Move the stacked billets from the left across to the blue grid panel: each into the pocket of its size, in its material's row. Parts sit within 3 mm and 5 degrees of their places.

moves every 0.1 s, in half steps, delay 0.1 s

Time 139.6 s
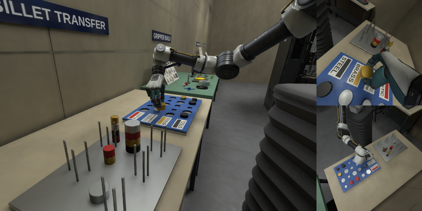C520 R509564432518598492460500408038t514520624i524573626m507573625r490543556l478541551e581514430

R557538565
R542536546
R523528523
R509518505
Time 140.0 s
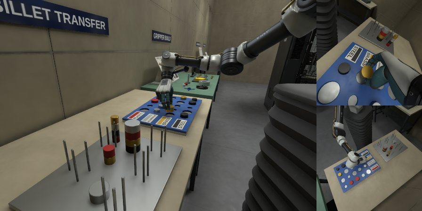C520 R518572444518598492460500408038t514520624i524573626m507573625r490543556l478541551e584512433

R502508496
R502502496
hold
hold
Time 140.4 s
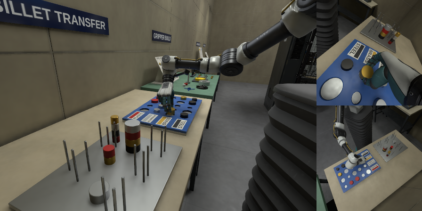C520 R519575445518598492460500408038t514520624i524573626m507573625r490543556l478541551e583513432

hold
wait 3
R502492496t505533489i498481495m499483494
hold
hold
